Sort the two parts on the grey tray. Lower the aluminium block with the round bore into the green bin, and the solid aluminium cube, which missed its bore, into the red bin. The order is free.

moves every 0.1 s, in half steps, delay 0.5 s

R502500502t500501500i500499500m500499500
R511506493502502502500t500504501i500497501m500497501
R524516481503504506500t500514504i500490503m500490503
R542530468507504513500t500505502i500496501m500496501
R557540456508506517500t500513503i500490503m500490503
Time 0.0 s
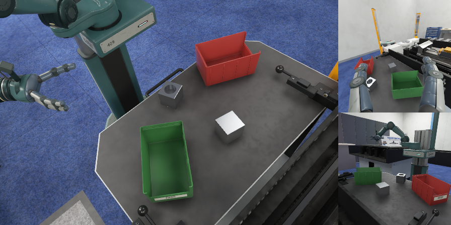C555 R427608348600507503503502400105t500437622i510562623m490562623e385570390

R568548449510510519500t500499499i500501499m500501499
R574550450512512519500t500508501i500494501m500494501
R578550452512514521500t500492497i500506498m500506498
R580550455512514521500t500491497i500506498m500506498
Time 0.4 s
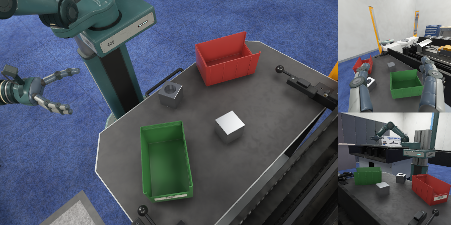C555 R430610345600510502501504400099t500444625i510557625m490557625e387570389

R583550459512514521500
R585550463511516523500t500495498
R588550468511518523500i500501499m500501499
R589548474511518523500
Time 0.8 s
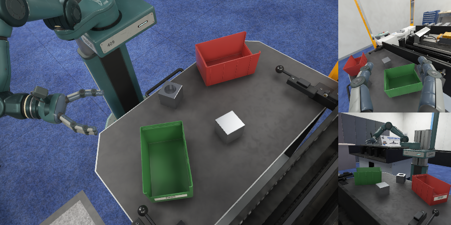C555 R445621334597523497494512401089t500449625i510553626m490553626e395573382

R593548482511518523500
R594548488511520523500
R595546497511522525500
R596546505511522525500
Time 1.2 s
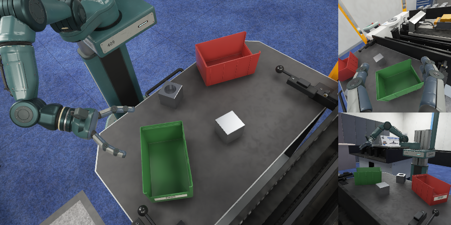C555 R465634324591541489480520404104t500440622i510559624m490559624e412575376

R597544517511524523500
R596544527511524523500
R590544536509524525500
R585544546509524525500
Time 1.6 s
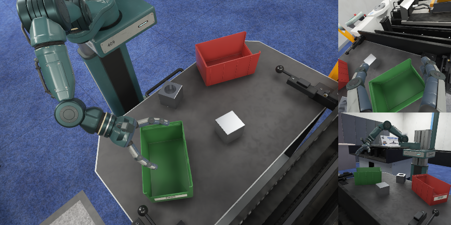C555 R484645321580557482464523410105t500440622i510559623m490559623e428576375

R580544555507526523500
R573546565505526523500
R566546572506524521500
R560546577506524521500
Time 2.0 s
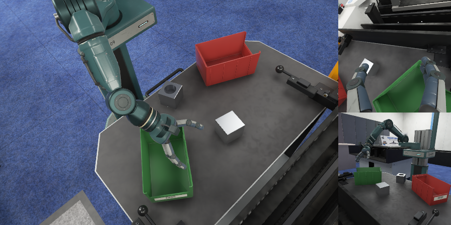C555 R504655326565572476445522419105t500440622i510559623m490559623e447576378

R548544574504522519500
R537540569502518516500
R525536563503516512500e579510551
R520536569503516512500e569514550
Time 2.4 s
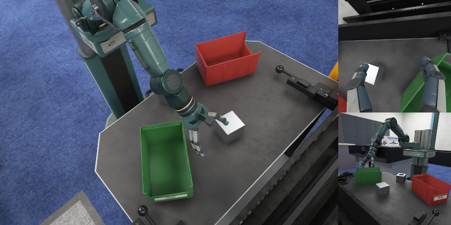C555 R518664337549582470430517430105t500440622i510559623m490559623e462576383

R522540577502516514500e559520547
R514538570502514514500
R510530557501512510500
R505520543501508506500
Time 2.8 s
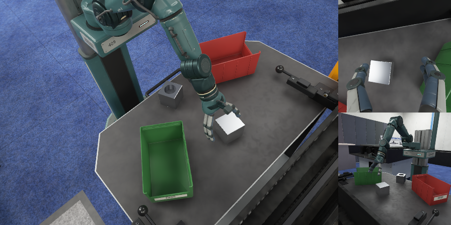C555 R529674353532588466418509444105t500440622i510559623m490559623e485577396

R503512528502504504500
R498506514500502502500
hold
R496500502
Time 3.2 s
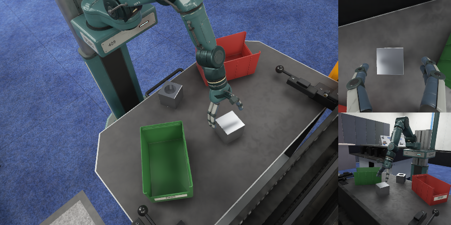C555 R533682367520591465412501453105t500440622i510559623m490559623e496581404

hold
hold
hold
R496498502
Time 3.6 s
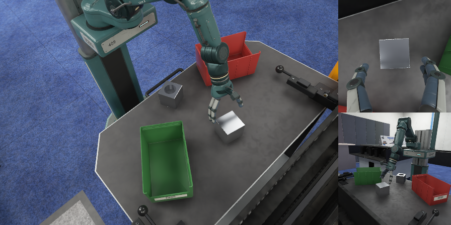C555 R533684370518592464411500455105t500440622i510559623m490559623e498582407

R494498501
R494498501
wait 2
R498496498
R501498494t500502500i500499500m500499500
R501518492t500507502i500495502m500495502
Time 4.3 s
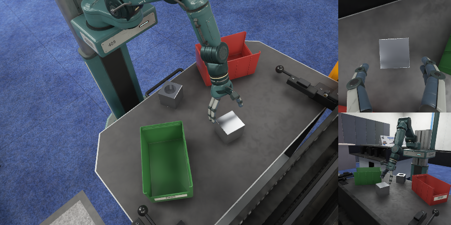C555 R533684371518592464411500455105t500440622i510559623m490559623e498582407

R503540490t500504500i500497500m500497500
R506546485t500505501i500496501m500496501
R506544483t500513502i500490502m500490502
R504536486t500502499i500497499m500497499
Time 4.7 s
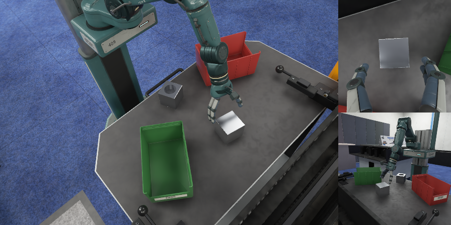C555 R533684370518592464411500455105t500440622i510559623m490559623e498582407

R503528488t500504499i500494499m500494499
R501520492t500504498i500493498m500493498
R498514496t500507499i500491499m500491499
R498506498t500507500i500489500m500489500
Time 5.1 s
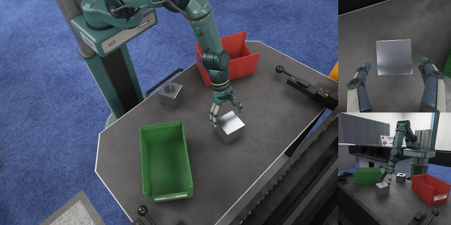C555 R534690368518592465411500455096t500445623i510555624m490555624e500588404

Rt500507500i500488500m500488500
Rt500507501i500492500m500492500
Rt500521499i500483499m500483499
Rt500533495i500475497m500475497
